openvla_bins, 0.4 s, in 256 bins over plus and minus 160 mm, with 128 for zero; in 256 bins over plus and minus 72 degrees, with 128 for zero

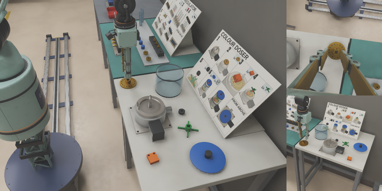R -82 -123 1154, -2 74 67, -24 -65 72, 48. Base. Camera 786, 1 -73 -68

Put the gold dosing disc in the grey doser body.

128 129 129 128 128 128 69 128 128 128
